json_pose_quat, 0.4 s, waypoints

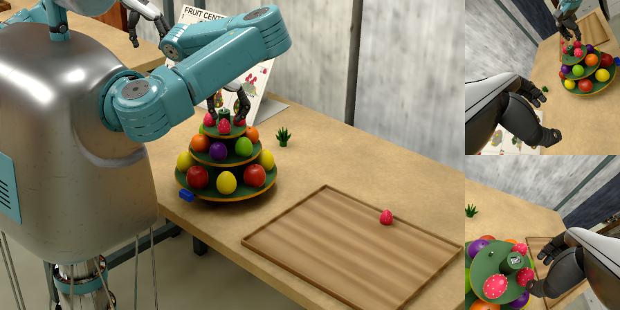R 418 -87 1095, 0 0 -100, 64 -77 0, 41, tips 15 19 124, 21 75 125, 4 75 125. L 459 239 1184, 0 0 -100, -53 85 0, 55, tips 15 -12 124, 21 -81 125, 4 -82 125. Base. Camera -697 -1176 1897, 62 60 -51, 69 -73 -2
{"right": {"position": [0.418, -0.087, 1.095], "rotation": [0.000, 0.940, 0.342, 0.002], "gripper": 0.041, "thumb": [0.015, 0.019, 0.124], "index": [0.021, 0.075, 0.125], "middle": [0.004, 0.075, 0.125]}, "left": {"position": [0.459, 0.239, 1.184], "rotation": [0.000, -0.277, 0.961, -0.001], "gripper": 0.055, "thumb": [0.015, -0.012, 0.124], "index": [0.021, -0.081, 0.125], "middle": [0.004, -0.082, 0.125]}, "base": [0.000, 0.000, 0.000]}

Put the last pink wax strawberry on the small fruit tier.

{"right": {"position": [0.480, -0.230, 1.076], "rotation": [-0.002, 0.954, 0.300, 0.000], "index": [0.021, 0.074, 0.125], "middle": [0.004, 0.074, 0.125]}, "left": {"position": [0.458, 0.239, 1.184], "middle": [0.004, -0.081, 0.125]}}
